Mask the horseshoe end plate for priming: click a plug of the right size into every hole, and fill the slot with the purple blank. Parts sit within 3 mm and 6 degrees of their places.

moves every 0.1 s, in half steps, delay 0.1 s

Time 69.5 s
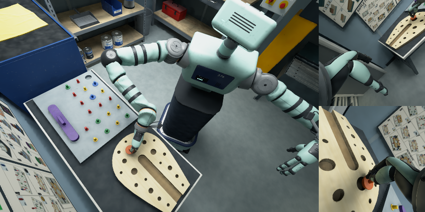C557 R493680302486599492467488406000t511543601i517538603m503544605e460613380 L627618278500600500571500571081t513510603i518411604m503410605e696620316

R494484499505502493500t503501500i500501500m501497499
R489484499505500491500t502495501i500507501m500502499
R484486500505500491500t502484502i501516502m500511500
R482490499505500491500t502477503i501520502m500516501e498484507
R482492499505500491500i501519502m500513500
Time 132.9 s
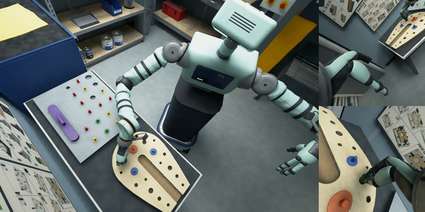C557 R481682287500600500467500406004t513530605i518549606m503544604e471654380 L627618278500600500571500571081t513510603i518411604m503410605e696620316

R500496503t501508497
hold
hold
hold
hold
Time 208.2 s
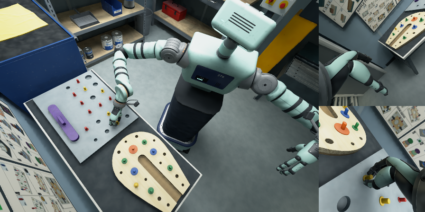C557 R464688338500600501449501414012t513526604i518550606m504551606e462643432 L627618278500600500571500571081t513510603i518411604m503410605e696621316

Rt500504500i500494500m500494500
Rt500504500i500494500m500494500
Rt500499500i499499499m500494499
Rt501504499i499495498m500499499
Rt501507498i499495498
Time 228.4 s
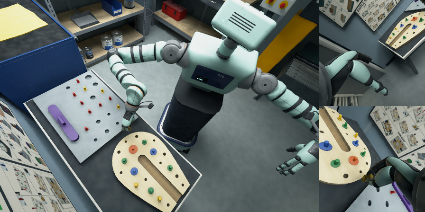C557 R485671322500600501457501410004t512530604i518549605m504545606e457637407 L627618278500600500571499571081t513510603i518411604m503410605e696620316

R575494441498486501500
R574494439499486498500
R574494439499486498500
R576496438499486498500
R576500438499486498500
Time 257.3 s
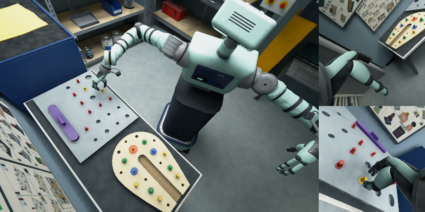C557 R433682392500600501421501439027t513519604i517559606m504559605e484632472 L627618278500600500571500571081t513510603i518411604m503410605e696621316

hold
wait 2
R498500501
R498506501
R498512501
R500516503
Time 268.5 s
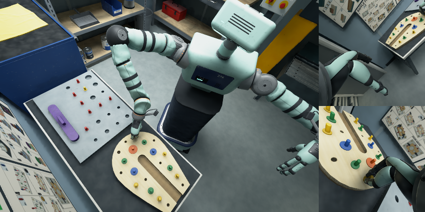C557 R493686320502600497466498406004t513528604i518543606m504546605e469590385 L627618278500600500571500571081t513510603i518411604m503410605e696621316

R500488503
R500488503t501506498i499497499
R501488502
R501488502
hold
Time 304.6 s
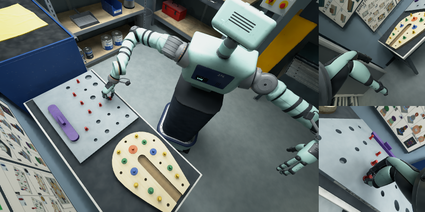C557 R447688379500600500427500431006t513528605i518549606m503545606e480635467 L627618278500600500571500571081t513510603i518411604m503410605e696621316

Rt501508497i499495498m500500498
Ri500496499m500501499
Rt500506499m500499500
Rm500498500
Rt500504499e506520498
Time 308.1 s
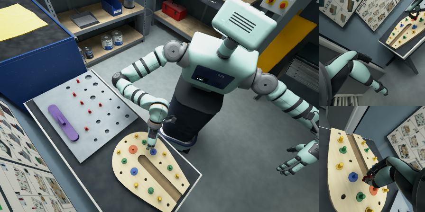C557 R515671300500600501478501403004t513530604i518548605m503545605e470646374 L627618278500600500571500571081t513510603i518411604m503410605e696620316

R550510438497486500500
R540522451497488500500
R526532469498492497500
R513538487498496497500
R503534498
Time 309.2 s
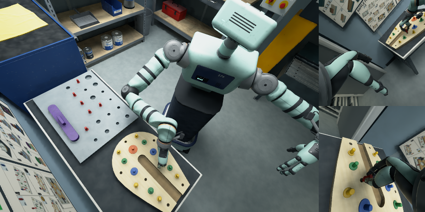C557 R525681287500600500487500401004t513530604i518548605m503545605e480653365 L627618278500600500571500571081t513510603i518411604m503410605e696620316

hold
R498498504
hold
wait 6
R500498503494500499500
R501498502492500499500
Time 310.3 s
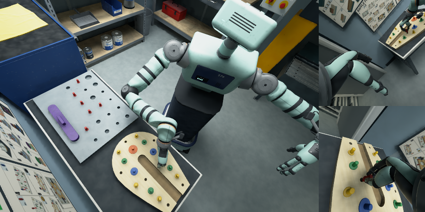C557 R525682287500600500487500401004t513530604i518548605m503545605e480653366 L627618278500600500571500571081t513510603i518411604m503410605e696620316

R501502502
R500506503499500498500
R500510503
R498512501
R498512501
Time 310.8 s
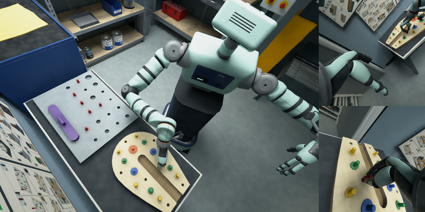C557 R526684287501600497487497401004t513530604i518548605m503545605e480655367 L627618278500600500571500571081t513510603i518411604m503410605e696620316

R501510502
R501508502
R500504503
R500502503
hold
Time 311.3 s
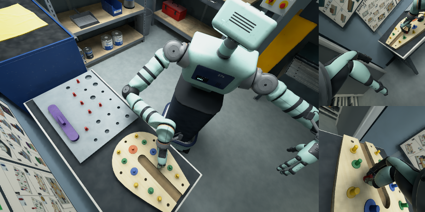C557 R526687287501600496487497401004t513530604i518547605m503545605e481656368 L627618278500600500571500571081t513510603i518411604m503410605e696620316

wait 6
R498502501
R498504501
R498506501
R498508501
hold
hold
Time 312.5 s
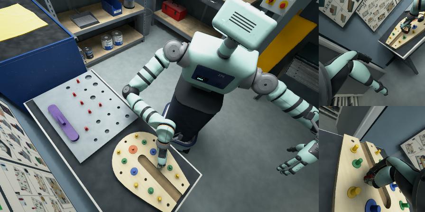C557 R526687287501600496487497401004t513529604i518547605m503544605e481657368 L627618278500600500571500571081t513510603i518411604m503410605e696621316

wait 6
R498500501
R498496501
R500494500
R501494502
R500494503
hold
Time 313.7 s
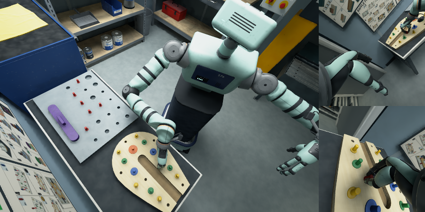C557 R526687287501600497487497401004t513529604i518547605m503545605e481656368 L627618278500600500571500571081t513510603i518411604m503410605e696621316

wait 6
Rt500504499i499498499
Rt500501500i500499500m500499500
Rt500499500i500501500m500501500
Rt500498500i500501500m500502500
Rt500498500i500502500m500503500
Rt500497500i500503500m500503500
Rt500493500i500508500m500511500
Rt500492500i500510500m500512500
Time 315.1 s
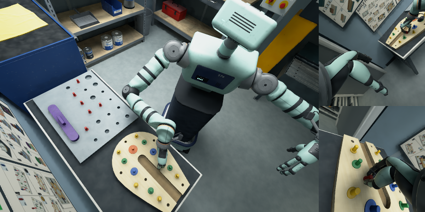C557 R526687287501600497487497401011t512525604i518550605m503548605e481656368 L627618278500600500571500571081t513510603i518411604m503410605e696620316

Rt500495500
hold
hold
hold
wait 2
R500486503
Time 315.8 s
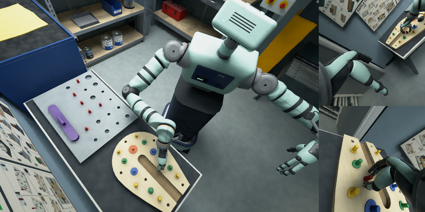C557 R526687287501600497487497401028t512519604i518559605m503560605e481656368 L627618278500600500571500571081t513510603i518411604m503410605e696620316

R500476503
R498466501
R495458504
R477456510500502500500
R457458516500506500500
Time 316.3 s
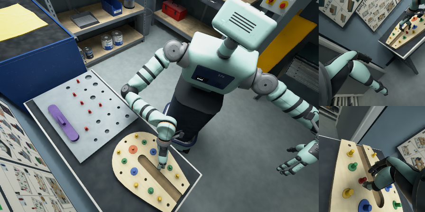C557 R524678287501600496487497401028t512519604i518559605m503560605e478652367 L627618278500600500571500571081t513510603i518411604m503410605e696620316

R435470524500510500500
R419484530500512500500
R410492535503512500500
R406496536503514500500
R407498537502514499500
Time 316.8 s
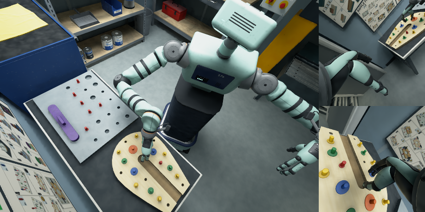C557 R504674294501600497477497403028t512519604i518559605m503560605e469648377 L627618278500600500571500571081t513510603i518411604m503410605e696621316

R411496539501514502500
R410494541501514502500
R407496540501514502500
R406496539501514502500
R406496539503514500500e485480552
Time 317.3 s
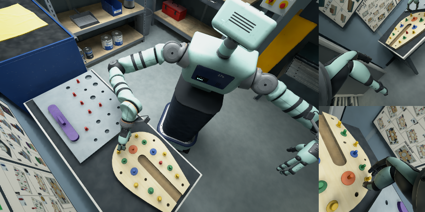C557 R479674305500600498464498407028t512519604i518559605m503560605e460642395 L627618278500600500571500571081t513510603i518411604m503410605e696621316

R406496539502514499500
R406496536500514500500
R406496536501514502500
R404498540501514502500
R405500541501514502500
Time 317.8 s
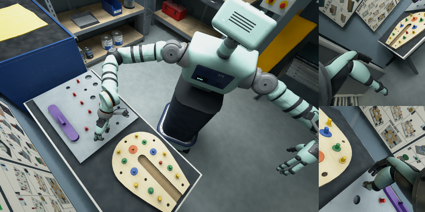C557 R452673315501600499453500412028t512519604i518559605m503560605e457635409 L627618278500600500571500571081t513510603i518411604m503410605e696621316

R407500540501512502500
R413502538501512502500
R422508533501512502500
R441520526501510502500
R461526518501506502500
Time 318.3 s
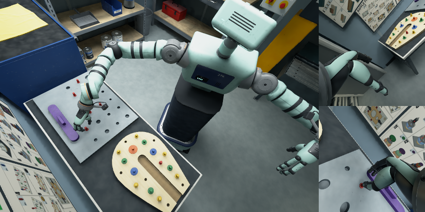C557 R428676325501600500443500418028t512519604i518559605m503560605e456630417 L627618278500600500571500571081t513510603i518411604m503410605e696621316

R481524512
R498520507
R502510503
hold
hold
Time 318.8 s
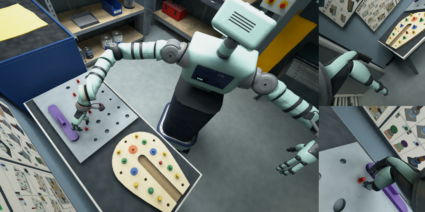C557 R425682327500600500441501419028t512519604i518559605m503560605e457633417 L627618278500600500571500571081t513510603i518411604m503410605e696621316

hold
hold
R503496500
R504496499
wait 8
R502502503
R504508502
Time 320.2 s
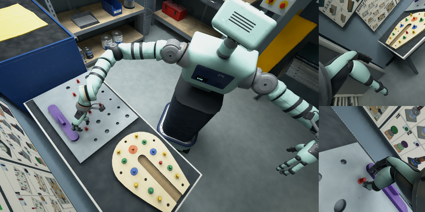C557 R425681326500600500441501419028t512519604i518559605m503560605e457633417 L627618278500600500571500571081t513510603i518411604m503410605e696621316

R504514502
R502516503
R502516503
R504516502
R503512500
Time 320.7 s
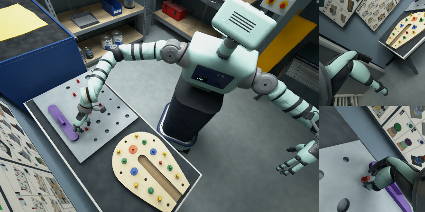C557 R426686327500600500441501419028t512519604i518559605m503560605e457636417 L627618278500600500571500571081t513510603i518411604m503410605e696621316

R501506502
hold
hold
Rt500503500i500497500m501497500
Rt500505500i500495500m501495500
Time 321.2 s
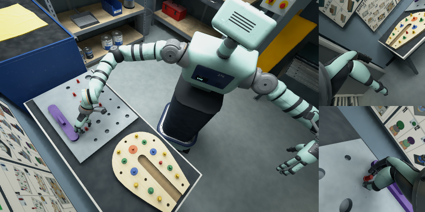C557 R426688327500600500441501419028t512519604i518559605m503560605e457636417 L627618278500600500571500571081t513510603i518411604m503410605e696621316

Rt500505500m500495500
Rt500505500i500495500m500495500
Rt500504500i500495500m500495500
Rt500504500i500495500m500495500
Rt500504500i500495500m500495500
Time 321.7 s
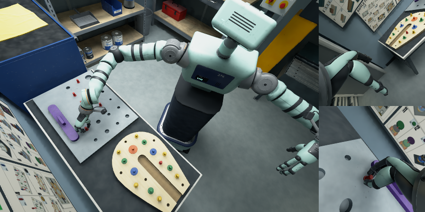C557 R426688327500600500441501419012t513526605i518551605m504551605e457636417 L627618278500600500571500571081t513510603i518411604m503410605e696621316

Rt500504500i500495500m500495500
Rt500505500i500495500m500495500
Rt500500499i500499500m500494500
Rt500503499i499497499m500499499
Rt501507498i499495498m500499499
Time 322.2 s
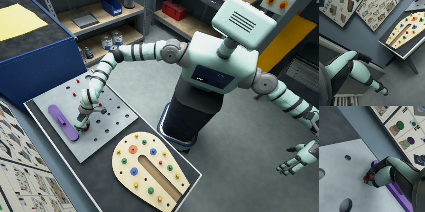C557 R426688327500600500441501419006t513528605i518548606m503546606e457636417 L627618278500600500571500571081t513510603i518411604m503410605e696621316

hold
Rm500499499
hold
hold
R501490502
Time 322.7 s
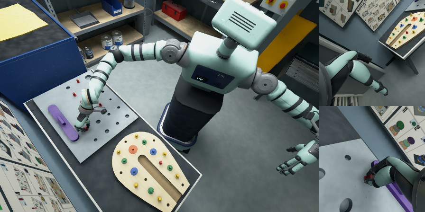C557 R426688327500600500441501419005t513529605i518547606m503547605e457636417 L627618278500600500571500571081t513510603i518411604m503410605e696621316

R501484502
R501482502
R500480503
R500474500
R503466498
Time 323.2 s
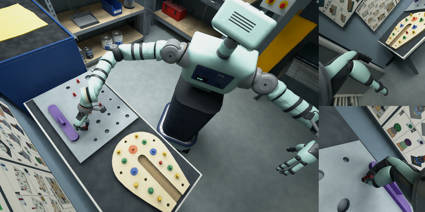C557 R425684327500600501441501419005t513529605i518547606m503547605e457635417 L627618278500600500571500571081t513510603i518411604m503410605e696621316

R508456494
R515450490
R534452478500496500500
R553458464500492500500
R570476453500490500500t500507498i500495498
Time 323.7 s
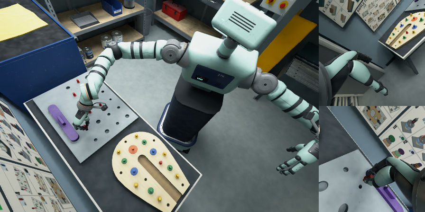C557 R433672321500600501444500417005t513529605i518547606m503547605e456630414 L627618279500600500571500571081t513510603i518411604m503410605e696620316

R578492447500488500500m500498499
R582496446499488498500t500508497i500494498
R582494446499490498500e511534443
R581492444500490500500m501497499
R578492444500488500500
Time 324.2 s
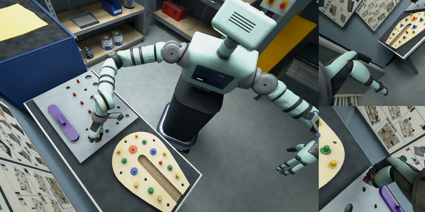C557 R452671307500600501452501413004t512530604i518547605m503547605e457635403 L627618278500600500571500571081t513510603i518411604m503410605e696620316

R578492441499488498500
R581496441499488498500
R581498444498488501500
R579498445497488500500
R579498445499488498500
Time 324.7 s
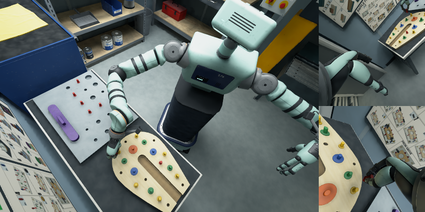C557 R476671289500600500463500407004t512530604i518547605m504547606e465642381 L627618278500600500571500571081t513510603i518411604m503410605e696620316

R579496443500490500500
R579496443500490500500
R579498445499488498500
R576498445497488500500
R574496442497490500500
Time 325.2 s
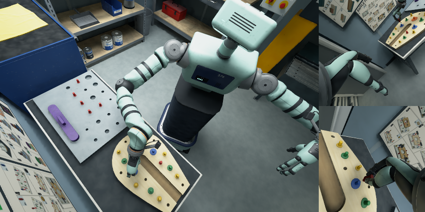C557 R498671272500600501473501404004t512530604i518547605m504547606e477643362 L627618278500600500571500571081t513510603i518411604m503410605e696620316

R574494442498490501500
R575492443498488501500t502508498m500496498
R575494441499488498500
R571496439499490498500
R569498443497490500500
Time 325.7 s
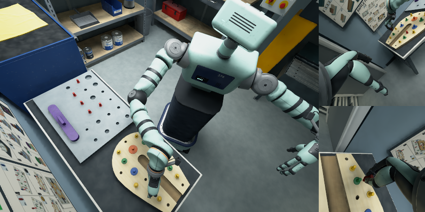C557 R517671256500600501482502402004t513530604i518547605m504547605e491641349 L627618278500600500571500571081t513510603i518411604m503410605e696620316

R567504450497490500500
R559516459497490500500
R548528467497492500500
R531534478
R515536490
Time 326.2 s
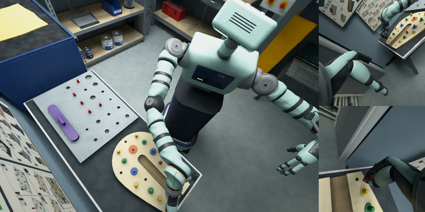C557 R534677243500600501491501400004t513530604i518547605m504547605e513635337 L627618278500600500571500571081t513510603i518411604m503410605e696620316

R503528498
R497518500
hold
hold
hold
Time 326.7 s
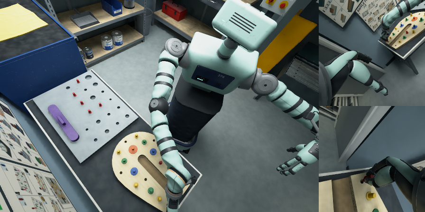C557 R535682242500600500491500400004t513530604i518547605m504547605e516636337 L627618278500600500571500571081t513510603i518411604m503410605e696620316

hold
hold
R498498507
R496498508
R498496507
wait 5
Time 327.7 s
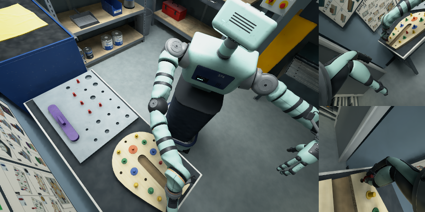C557 R534682242500600500491500400004t513530604i518547605m504547605e515637337 L627618278500600500571500571081t513510603i518411604m503410605e696620316

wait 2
R501498507496500501500
R502498509492500499500
R501502507
R499504506
R499508506
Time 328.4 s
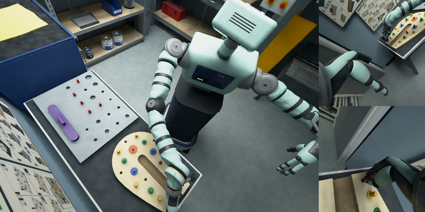C557 R534683243500600497490497401004t513530604i518547605m504547605e513639338 L627618278500600500571500571081t513510603i518411604m503410605e696620316

R499510506
R500510503
R498508501
R498506504
R499502506
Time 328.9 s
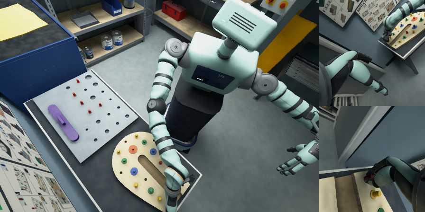C557 R535687243501600497491497400004t513530604i518547605m504547605e514641339 L627618278500600500571500571081t513510603i518411604m503410605e696620316

R501500504
hold
hold
hold
hold
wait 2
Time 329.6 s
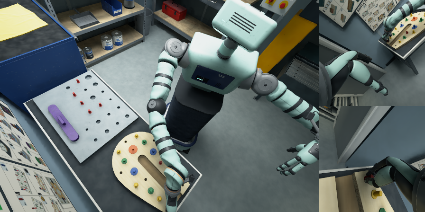C557 R535687243501600497491497401004t513530604i518546605m504547605e514641339 L627618278500600500571500571081t513510603i518411604m503410605e696620316

hold
R499498506
R499502506
R498504504
R498506504
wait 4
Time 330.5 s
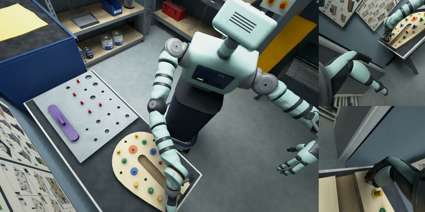C557 R535688243501600496491497401003t513531604i518546605m504547605e515641339 L627618278500600500571500571081t513510603i518411604m503410605e696620316

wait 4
R499500506
R499496506
R498496504
R498494504
hold
R498492504t500506498i499495498
hold
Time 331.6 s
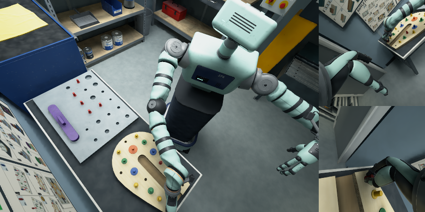C557 R535687243501600497491497400004t513530604i518546605m504547605e514641339 L627618278500600500571500571081t513510603i518411604m503410605e696620316

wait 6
Rt500506498i499496498
Rt500502499i500499499m500499499
Rt500499500i500501500m500501500
Rt500499500i500501500
Rt500498500i500501500m500502500
Rt500498500i500502500m500503500
Rt500495500i500506500m500506500
Rt500491500i500512500m500510500
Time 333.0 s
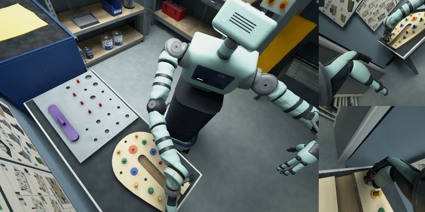C557 R534687243501600497491497401010t513527604i518550605m503550605e514641339 L627618278500600500571500571081t513510603i518411604m503410605e696620316

Ri500510500
Ri499506500
hold
hold
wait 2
R501486504
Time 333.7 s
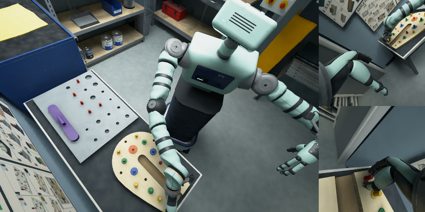C557 R534687243501600497491497401028t513519604i517560605m503559605e514641339 L627618278500600500571500571081t513510603i518411604m503410605e696620316

R501476504
R498468504
R493462508
R488456520500502500500
R476456534500504500500e453498514
